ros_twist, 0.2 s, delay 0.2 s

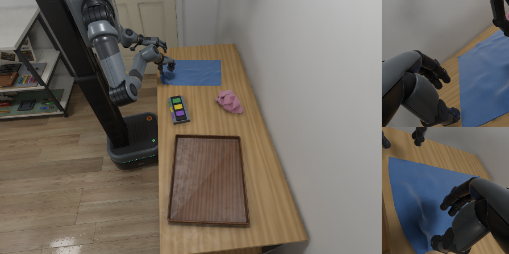R 326 -62 77, 0 0 -100, 83 56 0, 47, tips 17 15 123, 26 78 125, 6 78 125, -13 40 67. L 325 131 78, 47 -8 -88, -87 14 -48, 47, tips 17 -15 124, 26 -79 125, 6 -78 124, -13 -41 66. Base. Camera 209 -1118 953, 14 57 -81, 97 -25 -1

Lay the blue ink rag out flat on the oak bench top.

right_twist: {linear: {x: 0.027, y: -0.021, z: 0.091}, angular: {x: 0.02, y: -0.01, z: -0.22}}
right_gripper: {position: 0.047}
right_thumb: {thumb_x: 0.000, thumb_y: 0.000, thumb_z: 0.000}
right_index: {index_x: 0.000, index_y: 0.000, index_z: 0.000}
right_middle: {middle_x: 0.000, middle_y: 0.000, middle_z: 0.000}
right_ring: {ring_x: 0.000, ring_y: 0.000, ring_z: 0.000}
left_twist: {linear: {x: 0.061, y: -0.019, z: 0.095}, angular: {x: 0.09, y: 0.33, z: -0.10}}
left_gripper: {position: 0.047}
left_thumb: {thumb_x: 0.000, thumb_y: 0.000, thumb_z: 0.000}
left_index: {index_x: 0.000, index_y: 0.000, index_z: 0.000}
left_middle: {middle_x: 0.000, middle_y: 0.000, middle_z: 0.000}
left_ring: {ring_x: 0.000, ring_y: 0.000, ring_z: 0.000}
cmd_vel: {linear: {x: 0.000, y: 0.000}, angular: {z: 0.00}}
